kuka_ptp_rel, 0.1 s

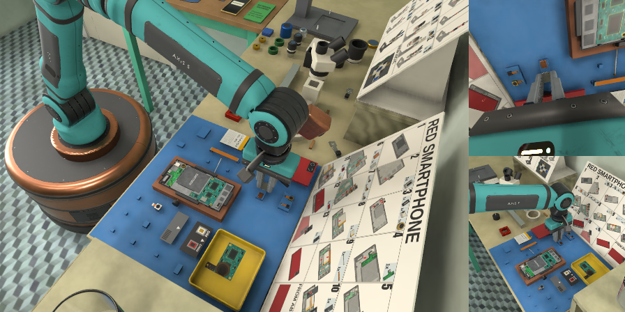R joints 4 23 83 0 73 -97, 877 -50 20, -1 0 -100, -100 -6 1, 15. Camera 1005 -427 639, -30 53 -80, 86 52 2

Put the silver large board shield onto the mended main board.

PTP_REL {A1 0.02, A2 -0.06, A3 -0.10, A4 0.00, A5 0.16, A6 -0.02}
GRIP(10.4)
